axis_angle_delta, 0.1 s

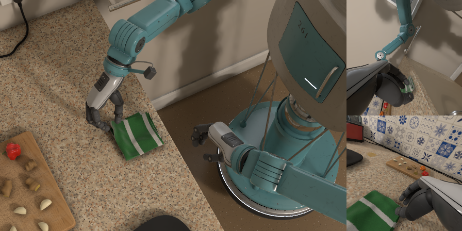R 622 -97 935, -3 37 -93, 100 7 0, 18, tips 15 31 125, 21 63 125, 4 63 125. L 469 86 993, 33 -26 -91, 3 96 -26, 21, tips 15 -29 124, 21 -64 126, 4 -65 126. Camera 788 434 2094, -24 -37 -90, -88 47 4

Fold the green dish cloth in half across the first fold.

right position: -0.2 -0.4 1.2; rotation: -0.45 0.81 -0.38 0.1; gripper: 2.1; thumb: 0.0 -0.2 0.0; index: 0.0 0.2 0.0; middle: 0.0 0.2 0.0
left position: 0.0 0.0 0.0; gripper: 2.1; thumb: 0.0 0.0 0.0; index: 0.0 -0.1 0.0; middle: 0.0 0.0 0.0
